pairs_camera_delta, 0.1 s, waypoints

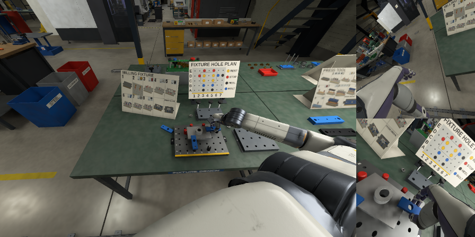R 217 57 722, -4 69 72, -9 -72 68, 22, tips 14 28 124, 23 65 125, 6 65 125, -10 43 56, -22 42 51. L -579 175 220, 0 69 73, 47 64 -61, 96, tips 15 12 123, 21 -106 124, 4 -106 125, -13 -107 122, -28 -104 102. Base. Head -28 47. Camera 1496, 0 -69 -73

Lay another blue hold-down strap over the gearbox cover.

R: position x=+0 y=+1 z=+2 rotation rx=+0.1 ry=+0.0 rz=+0.0 grip=-13 thumb thumb_x=+3 thumb_y=+34 thumb_z=-14 index index_x=-2 index_y=-18 index_z=-7 middle middle_x=+0 middle_y=-15 middle_z=-7 ring ring_x=+1 ring_y=-1 ring_z=+1 little little_x=+0 little_y=+0 little_z=+0 | L: position x=+0 y=+0 z=+0 | base forward=+0 left=+0 turn_left=+0.0 | head pan=+0.5 tilt=+0.0
